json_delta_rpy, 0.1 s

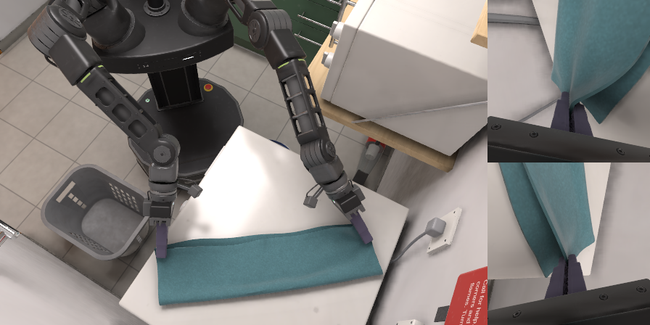R 781 -130 893, 70 -27 -67, 67 -9 74, 3. L 880 381 890, 74 35 -58, -64 9 -76, 3. Camera 1028 3 1810, -42 13 -90, 27 96 1

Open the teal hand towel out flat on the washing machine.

{"right": {"position": {"x": -2.7, "y": 0.3, "z": -2.4}, "rotation": {"roll": 0.1, "pitch": 0.3, "yaw": 0.0}, "grip": 0.00}, "left": {"position": {"x": -2.2, "y": 0.3, "z": -2.0}, "rotation": {"roll": -0.2, "pitch": 0.7, "yaw": 0.0}, "grip": 0.00}}
